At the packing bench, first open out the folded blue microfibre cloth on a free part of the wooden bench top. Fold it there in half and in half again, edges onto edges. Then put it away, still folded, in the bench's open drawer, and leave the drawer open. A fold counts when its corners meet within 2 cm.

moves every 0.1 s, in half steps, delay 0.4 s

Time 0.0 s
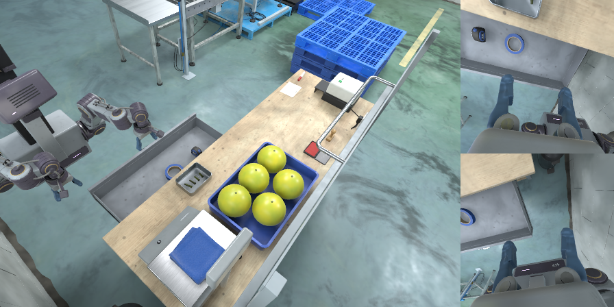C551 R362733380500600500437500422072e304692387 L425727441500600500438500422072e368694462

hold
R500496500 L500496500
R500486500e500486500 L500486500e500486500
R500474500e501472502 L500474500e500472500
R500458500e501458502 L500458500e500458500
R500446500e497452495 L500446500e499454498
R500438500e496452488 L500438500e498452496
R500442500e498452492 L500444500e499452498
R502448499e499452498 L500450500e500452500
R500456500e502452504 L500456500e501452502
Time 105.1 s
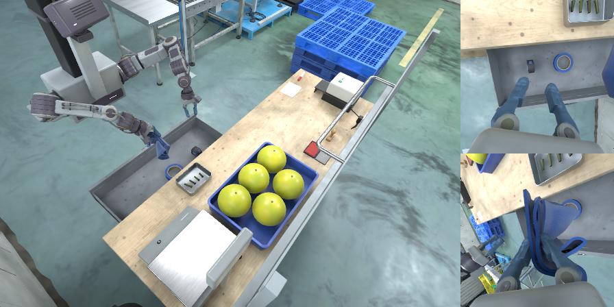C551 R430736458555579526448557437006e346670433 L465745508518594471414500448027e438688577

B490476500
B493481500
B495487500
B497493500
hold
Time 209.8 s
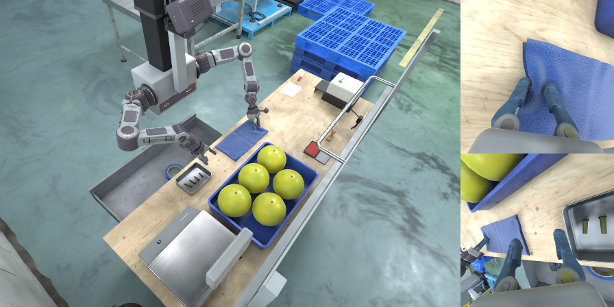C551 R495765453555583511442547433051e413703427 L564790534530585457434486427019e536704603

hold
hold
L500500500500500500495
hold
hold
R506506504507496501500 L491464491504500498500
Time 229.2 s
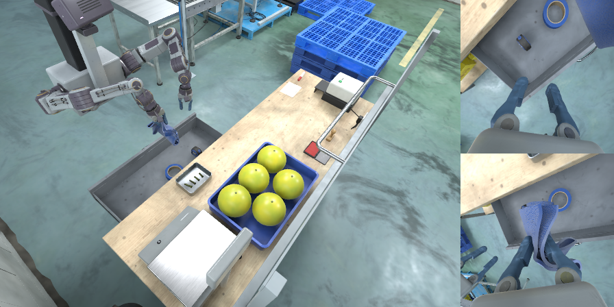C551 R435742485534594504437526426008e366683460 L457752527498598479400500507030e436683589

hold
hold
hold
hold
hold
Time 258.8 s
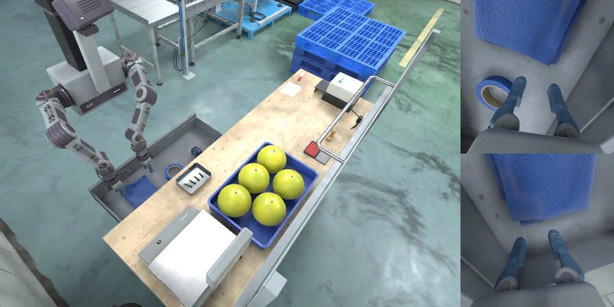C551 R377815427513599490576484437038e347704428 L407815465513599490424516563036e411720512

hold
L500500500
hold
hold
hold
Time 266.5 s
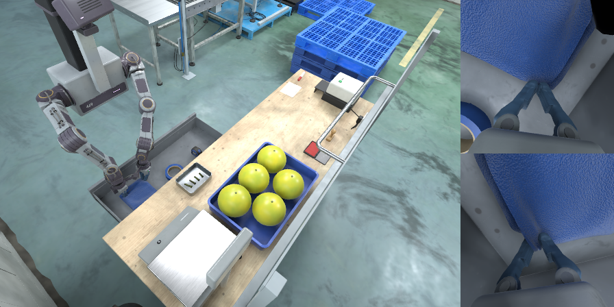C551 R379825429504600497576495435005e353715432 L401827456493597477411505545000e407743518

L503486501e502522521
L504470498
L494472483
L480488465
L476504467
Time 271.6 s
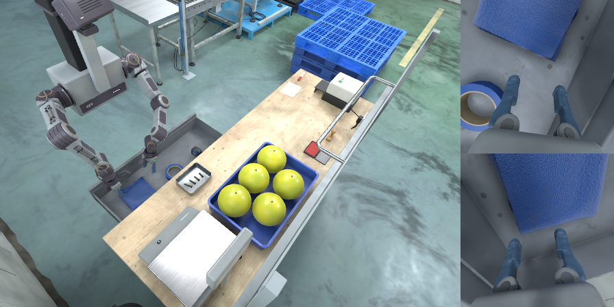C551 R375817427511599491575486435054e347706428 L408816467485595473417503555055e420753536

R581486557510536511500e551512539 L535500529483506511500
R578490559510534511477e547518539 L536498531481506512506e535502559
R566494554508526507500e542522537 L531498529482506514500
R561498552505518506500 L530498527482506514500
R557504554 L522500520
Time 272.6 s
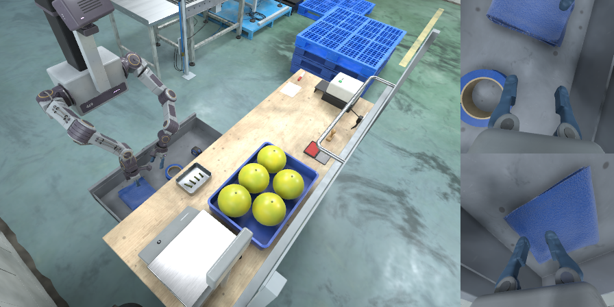C551 R396815444501600498555498416025e361710440 L417815474473587459420503559061e427754551

R496530509
R494530510 L500500500
R496528509
R497524504
R498518501
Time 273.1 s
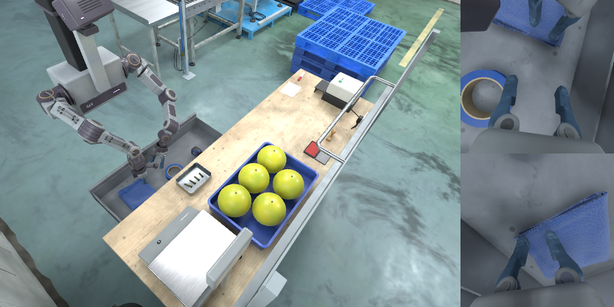C551 R402821451501600498555498416025e366717447 L416815474472587458420503560061e428754552

R500514500500500500490
R498510501500500500490
R498506501500500500490
R498506501500500500490
R498506501500500500490
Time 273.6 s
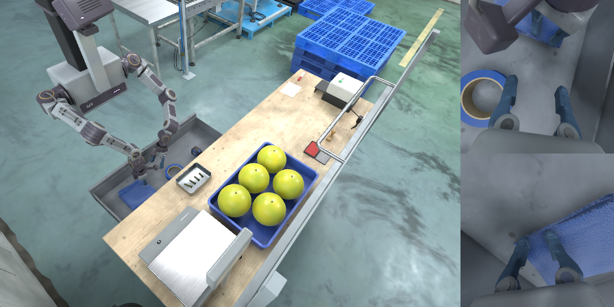C551 R401826452501600498555497417025e366722448 L417815474472587458420503560061e428754552

R498504501500500500505
hold
hold
hold
R498506501502500499494
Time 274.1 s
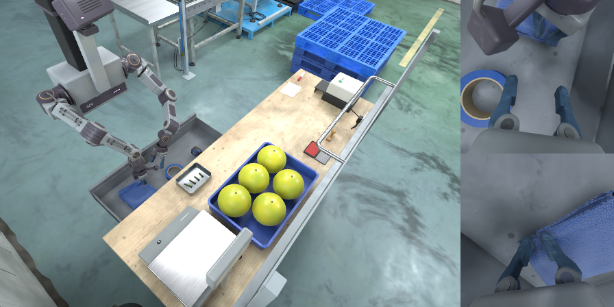C551 R401827452501600497555497416010e366722449 L417815474472587458420503560061e428754552

R498506501502500499490
R498506501500500500490
R499504503500500500491
hold
hold
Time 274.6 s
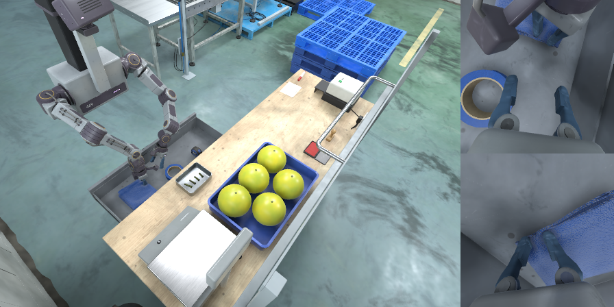C551 R401827452501600498555497416019e366722448 L417815474472587458420503560061e428754552

hold
hold
hold
R498504501500500500505
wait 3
R498506501500500500503
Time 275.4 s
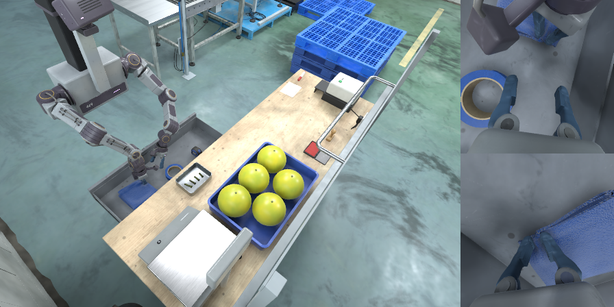C551 R401827452502600498555497416010e366722448 L417815474472587458420503560061e428754552

hold
R498504501500500500504
hold
hold
hold
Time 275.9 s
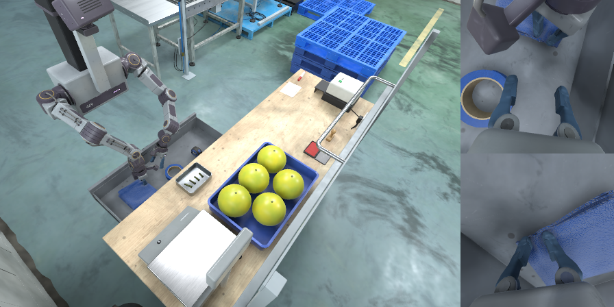C551 R401827452502600498555497416017e366722448 L417815474472587458420503560061e428754552

R498506501500500500505
hold
hold
hold
hold
hold
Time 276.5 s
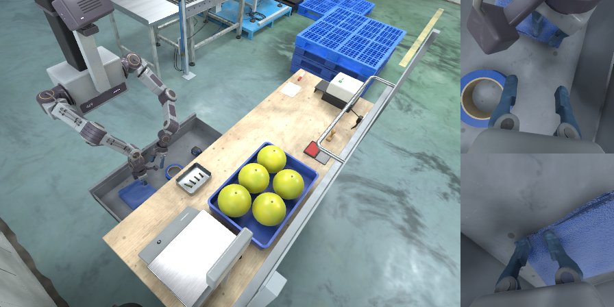C551 R401827452502600497555497416025e366722448 L417815474472587458420503560061e428754552

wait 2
R498500501
R498494501
R498488501
R498482501
R496470497
R493462495
R491462491
R484468486e487474475
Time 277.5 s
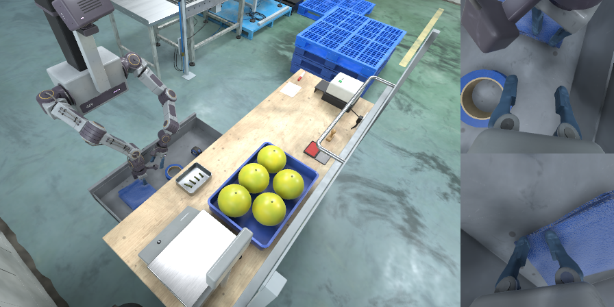C551 R401825452502600497555497416026e366721448 L417815474472587458420503560061e428754552

R474480475500496500500
R460490462497490499503
R438498442495482496500
R420500424492474493504
R401502405491466491500
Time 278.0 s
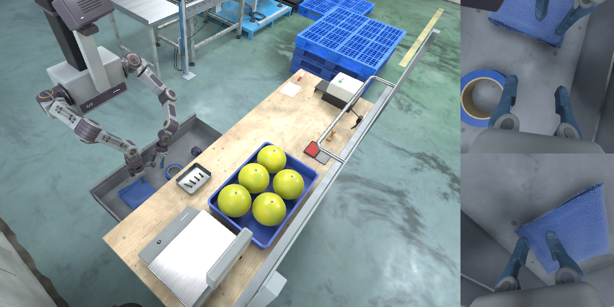C551 R398818450502600497555497417026e365714444 L417815474472587458420503560061e428754552

R395502401488464490500e423474438
R423502429492474493500e439486455 Le506496499
R462502466
hold
hold
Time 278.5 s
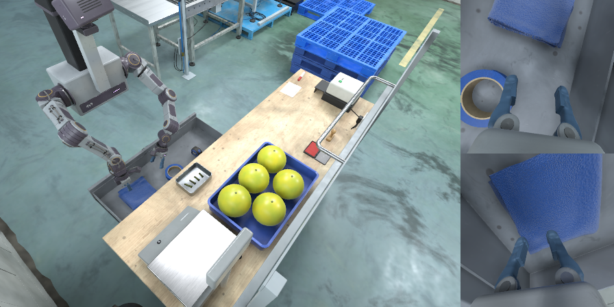C551 R382817434508599493569489429030e355708434 L417815474472587458420503560061e427754552

hold
R534498534502522508497
R567494569505544518496
R585494591505556522500
R583496590504554521500
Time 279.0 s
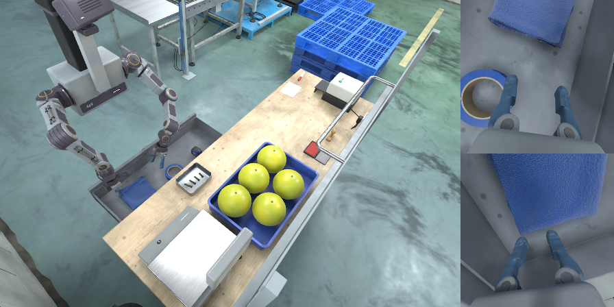C551 R375817427511599491575486435030e347706428 L417815474472587458420503559061e428754552

R567498578501540515500
R557500567501528511500
R546506555
R537514546501506502497
R527526535
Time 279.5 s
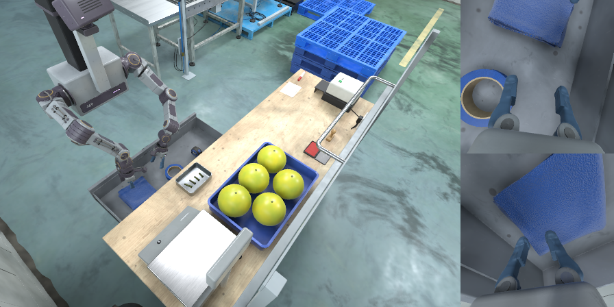C551 R389816442496600493551496414026e360710438 L417815474472587458420503560061e428754552

R521532527
R513524516
hold
hold
hold
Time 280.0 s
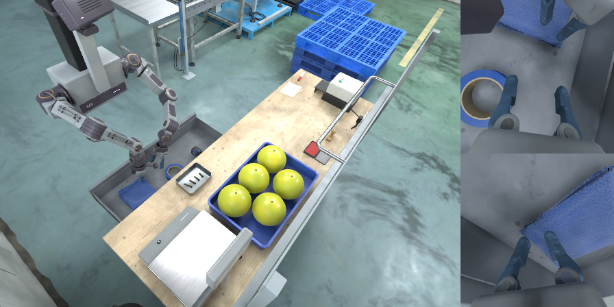C551 R399820453491599494542498409023e368716450 L417815474472587458420503560061e428754552

hold
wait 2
R500512500
R500522500
R498526501
R500522500
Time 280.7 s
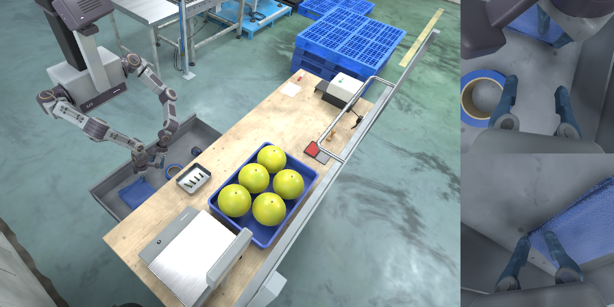C551 R400822455492599494543498410023e369719452 L417815474472587458420503560061e428754552

R500518500
R500514500
hold
hold
hold
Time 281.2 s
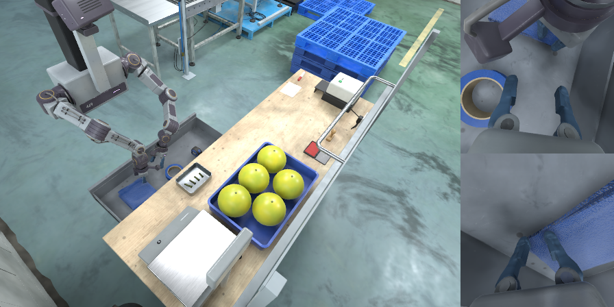C551 R400826455491599494543498410023e369723454 L417815474472587458420503560061e428754552

R500504500500500500496
hold
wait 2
R497504504
R497504504501500502497
R497504504501500502496
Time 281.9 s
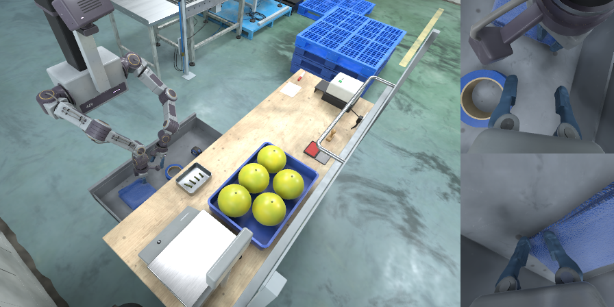C551 R400827455492599493542498409020e369724454 L417815474472587458420503560061e428754552

hold
hold
R499504503502500499497
R499504503502500499497
hold
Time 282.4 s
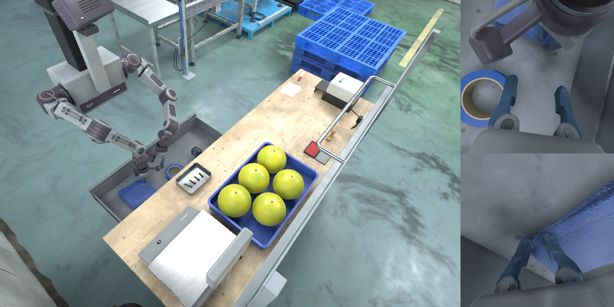C551 R400827455491599493542498409015e369724454 L417815474472587458420503560061e428754552

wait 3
R497504504501498502503
hold
R497504504500500500506
hold
hold
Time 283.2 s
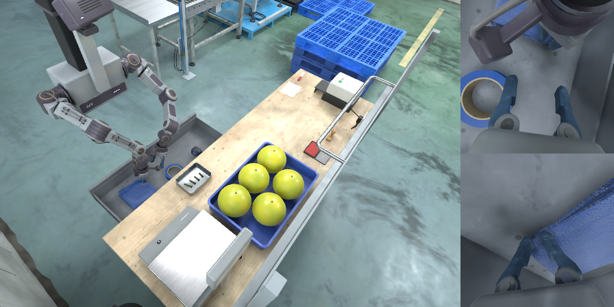C551 R400827455492599494542498409013e369724454 L417815474472587458420503560061e428754552

hold
R500504500501500502504
hold
R500500500
R498496501
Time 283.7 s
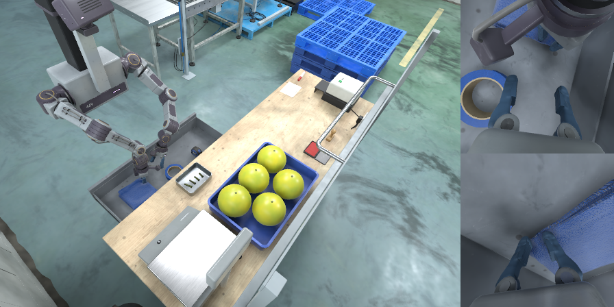C551 R400827455492599493542497410018e369724454 L417815474472587458420503560061e428754552

R499488498
R499480498
R499472498e494480483
R496466497e492474480
R494462492e491468478
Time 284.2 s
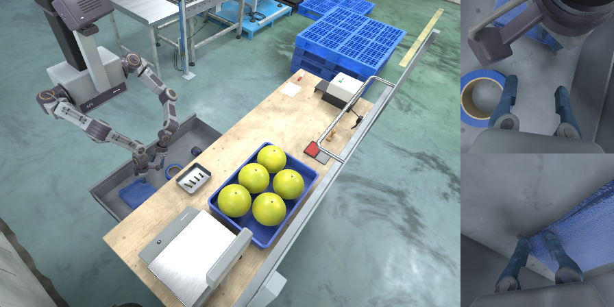C551 R400826455491599493543498410022e369724455 L417815474472587458420503560061e428754552

R489462488e491464478
R484468477501498497503e487464471
R475478470500494496500
R465484458498486492505
R453488443498476488500
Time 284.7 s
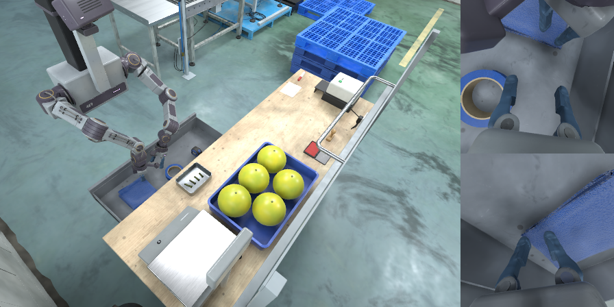C551 R399819454491599494543498410022e368718451 L417815474472587458420503560061e428754552

R440490427497468481503
R429492415497462477500
R438496428497468481500
R463498458498480488500
hold
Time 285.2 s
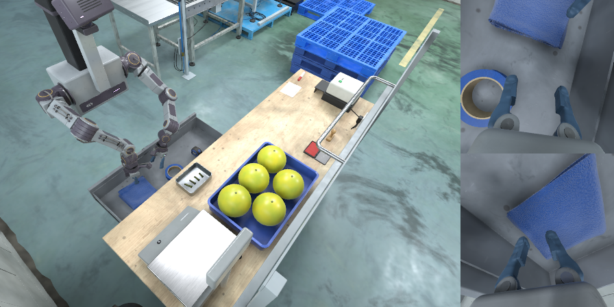C551 R391815445499600492552494415029e363710442 L417815475472587458420503560061e428753552

hold
R500500500
hold
R497482499501500502521e491488496 L500482500500500500506
R495448496e478458493 L501450502
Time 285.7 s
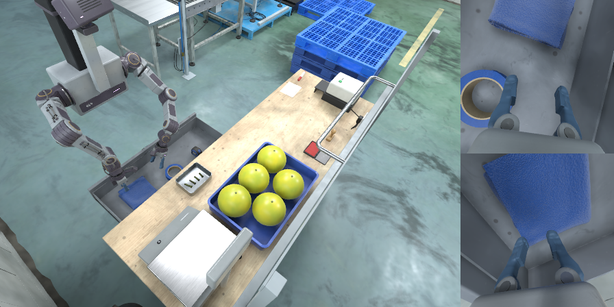C551 R382814434511599491565486426030e351705431 L417815474472587458420503560061e428753552

R493420490500500500540e467434492 L504422503500500500511e530468505
R489408483500500500536e459424494 L505408504e540448504
R480408474502502499500e446426492 L508406512503498501500e544436507
R466410466506502499500e427430488 L512406519503496501500e544434511
R450412451512504496500e399436483 L518406527504490500500e544426520
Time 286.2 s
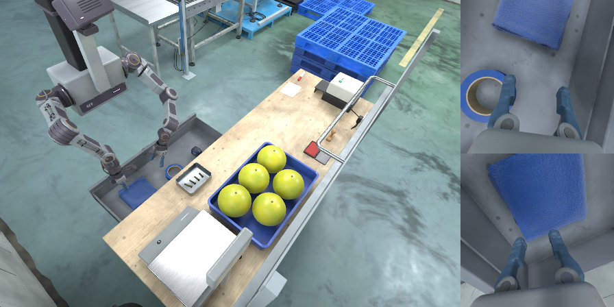C551 R381808433511599491565486426040e350702430 L417810475473587458420503559070e429753553

R434414437517506494500e370448479 L526408536505482497500e542418533
R415416422525508492500 L533410551507476496500e541408544
R398418411532510488500 L538412561509470495500e536402551
R410436425529508487500 L535428554507474496500e524420546
R447464458 L521458532506484499500e512452528
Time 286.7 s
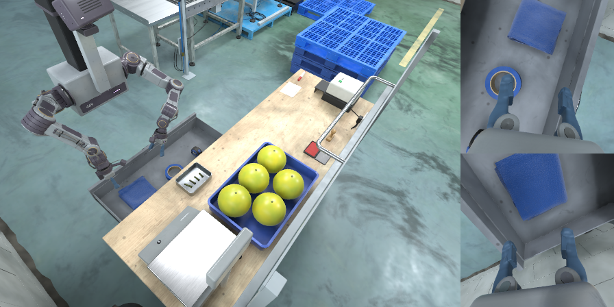C551 R374787425513599495564488424072e335685428 L420788478476587458417504555072e439739556

R481488485508502498500 L509484513
hold
L500500500500500500500
hold
L500500500
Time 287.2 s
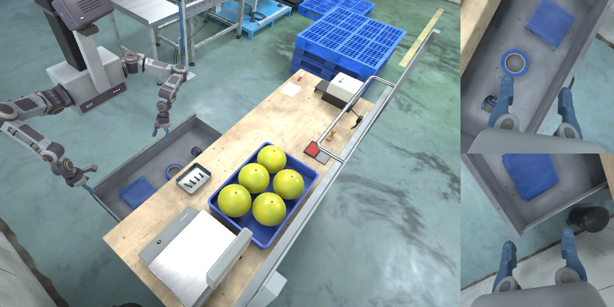C551 R357773411521597512559497419072e305680426 L426773488486590458408504540072e446722565

R515520517490494507485
R544556547475482517500
R567586573465474527470
R575598585463472528500
R564598577467476524469
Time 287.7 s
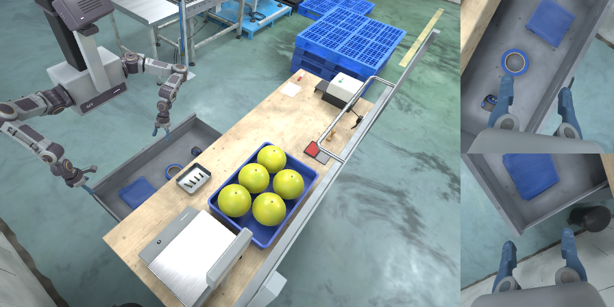C551 R357773410520597512559498419072e305680426 L426773489486590458408504540072e446721565

R548594558476482515500
R532590540484488508500
R518586522
R508582512
R504580503
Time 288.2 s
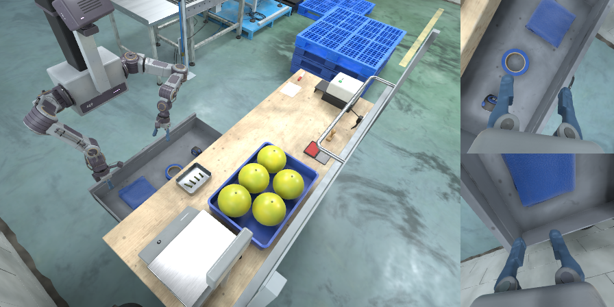C551 R371792425501599490573492432034e337684429 L427773489486590459408504540072e446721565

R501576502e518568500
R501572502e514568502
R500556500e506556499
R499532498e503528501
R501512497e500508500
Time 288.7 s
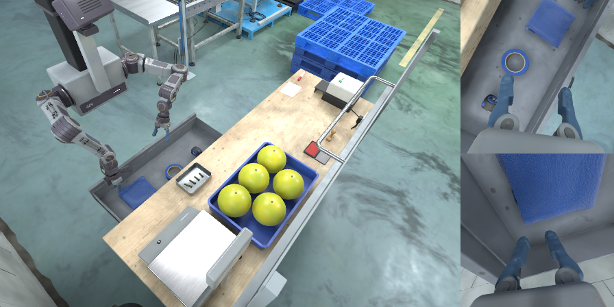C551 R374812429499599485576491436026e352700433 L427773489486590459408504540072e446721565

hold
hold
R500500500
R500506500
R500520500
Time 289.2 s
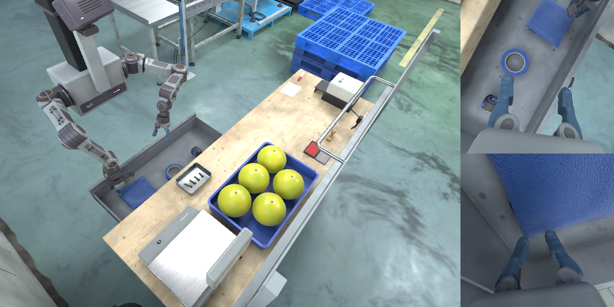C551 R374821430499599485576491436026e354710433 L427773489486590458408504540072e446721565

R500528500
R500530500
R500526500
R500520500
R500512500
hold
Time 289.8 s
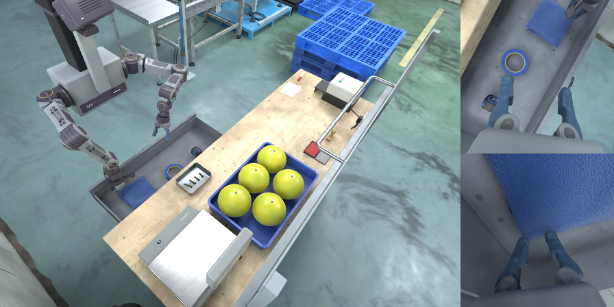C551 R374824429499599485576491436026e355713433 L427773489486590458408504540072e446721565

hold
R500504500500500500495
hold
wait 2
R498506501501500502500
hold
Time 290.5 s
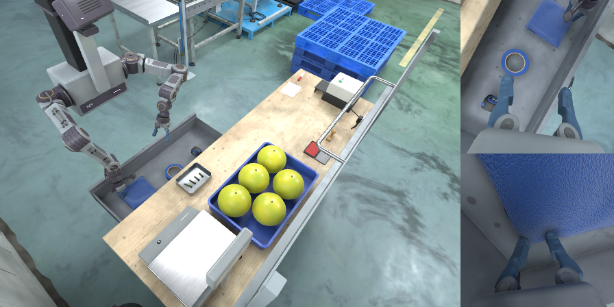C551 R374827429499599485576490436025e355716434 L427773488486590458408504540072e446721565

R498504501501500502497
R500504500
R500504500501500502495
R502504499
R502504499500500500492
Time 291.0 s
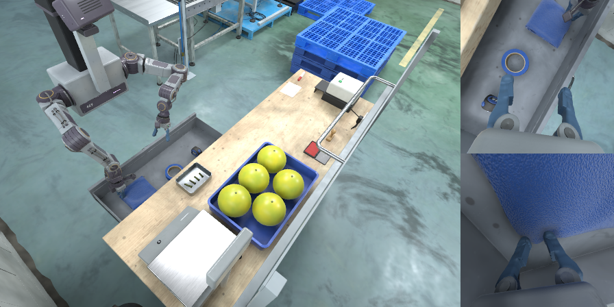C551 R375827429499599484576490436021e355716434 L427773488486590458408504540072e446721565

hold
R498504501501500502505
R496504502501500502505
hold
hold
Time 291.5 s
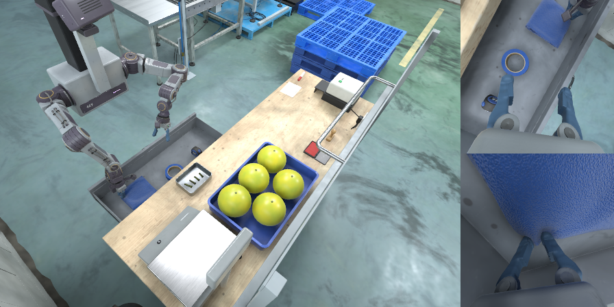C551 R375827429499599484576490436011e355716434 L427773488486590458408504540072e446721565

hold
hold
hold
R496504502500500500504
R496504505500500500507
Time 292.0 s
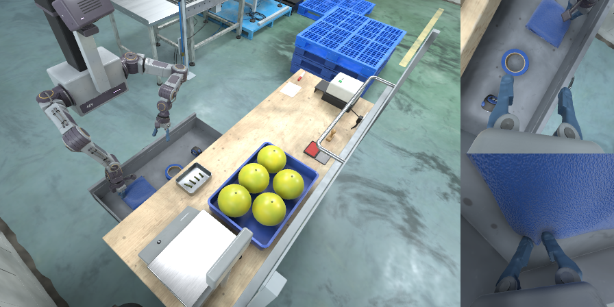C551 R375827429499599484576490436015e355716434 L427773488486590458408504540072e446721565

hold
R496504505501500502507
R496504502
R496504502
R496500502
R496492502
R498482501
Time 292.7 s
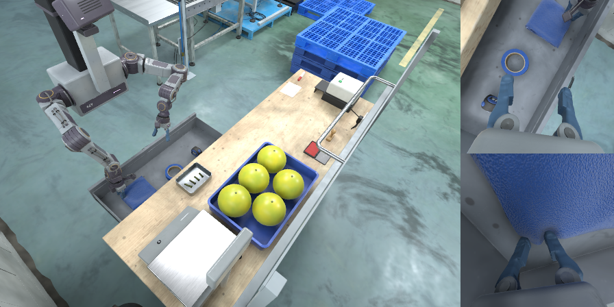C551 R375827429499599484576490436025e355716434 L427773488486590458408504540072e446721565

R500470500500500500512
R500446500
R499422498500500500525e483434489
R498400496e475410490
R496384493501500502522e464402492
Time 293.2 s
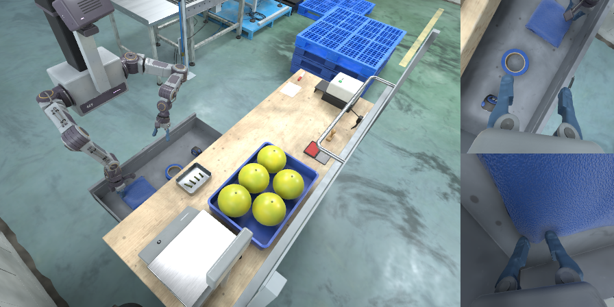C551 R374825429499599485576491436025e355715434 L427773489486590458408504540072e446721565

R492382488504504500500
R483386480510508497512
R471390465516514492500
R460390453523520488510
R449392441530528484500
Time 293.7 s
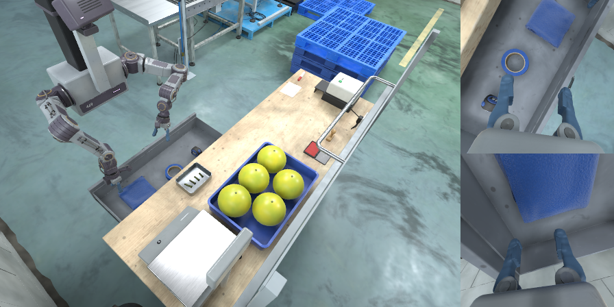C551 R374805429499599485576490436057e351698432 L427773489486590458408504540072e446721565

R446398440534530483500
R460432458525522487500
R481468481
hold
hold
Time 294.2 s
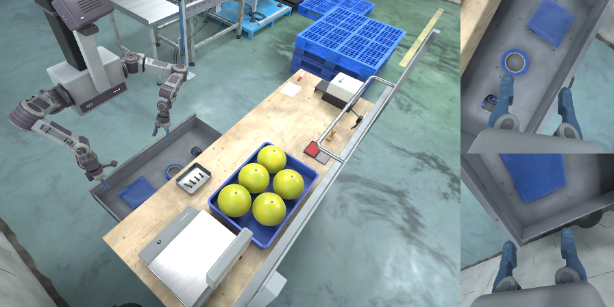C551 R366779419507600499565495424072e327679428 L427773489486590458408504540072e446721565

hold
hold
hold
hold
hold
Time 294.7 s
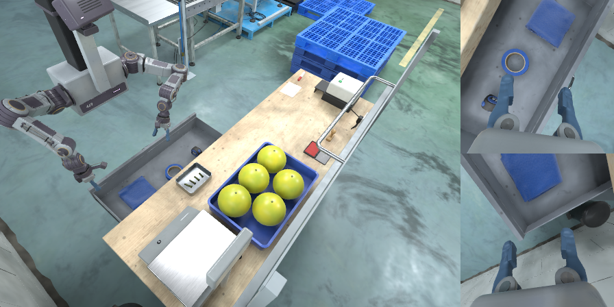C551 R362773415512599507559499419072e315677427 L427773489486590458408504540072e446721565

hold
hold
hold
hold
hold
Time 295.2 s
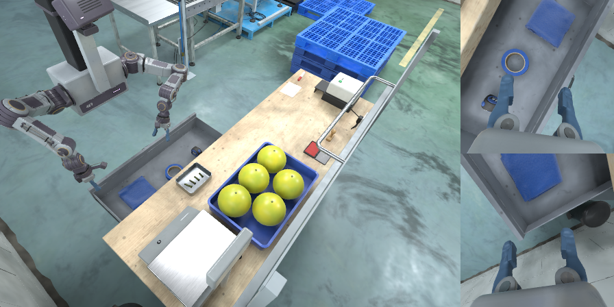C551 R362773415511599507559499419072e315677427 L427773489486590458408504540072e446721565

hold
hold
hold
hold
hold
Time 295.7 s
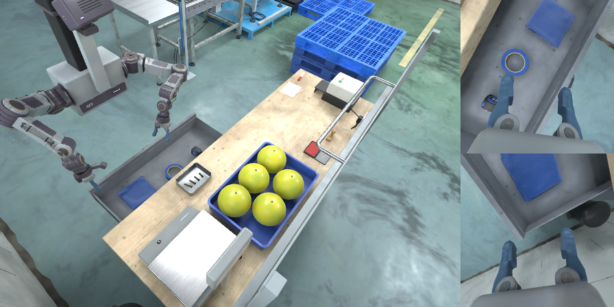C551 R362773415511599507559499419072e315677427 L427773489486590458408504540072e446721565

done
